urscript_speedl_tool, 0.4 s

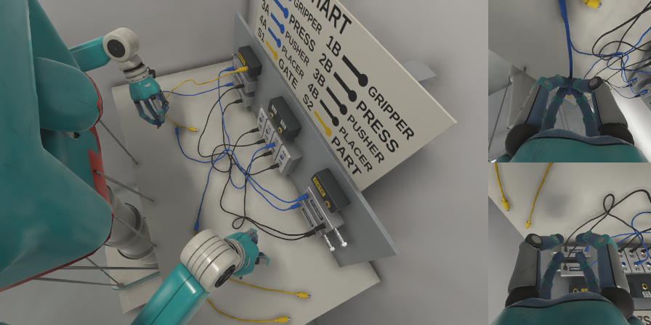R 68 604 86, 40 90 18, 29 -31 91, 30, tips 0 -22 123, 22 0 123, 0 22 123, -22 0 123. L -205 621 470, 30 87 -38, 71 6 70, 8, tips 0 8 121, 9 0 122, 0 -13 124, -13 0 123. Base. Camera 764, 8 88 47, 100 -9 0

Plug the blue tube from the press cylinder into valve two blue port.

speedl(in_tool([0.000, 0.000, 0.000, 0.00, 0.00, 0.00]), a=5) # right
rq_move(194) # right
set_thumb([0.000, 0.000, 0.000]) # right
set_index([0.000, 0.000, 0.000]) # right
set_middle([0.000, 0.000, 0.000]) # right
set_ring([0.000, 0.000, 0.000]) # right
speedl(in_tool([-0.229, 0.044, 0.038, -0.04, -0.44, -0.13]), a=5) # left
rq_move(255) # left
set_thumb([0.000, 0.000, 0.000]) # left
set_index([0.000, 0.000, 0.000]) # left
set_middle([0.000, 0.000, 0.000]) # left
set_ring([0.000, 0.000, 0.000]) # left
set_base([0.000, 0.000, 0.000])
